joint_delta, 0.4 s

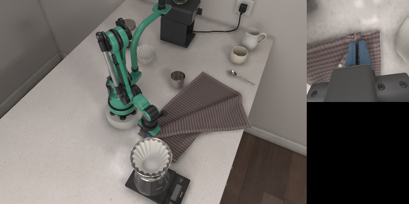R joints 23 7 164 0 98 81, 141 -59 32, -12 5 -99, -96 23 13, 3. Camera 366 -446 841, -27 53 -80, 89 46 0

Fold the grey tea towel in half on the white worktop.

R500499498500501500521
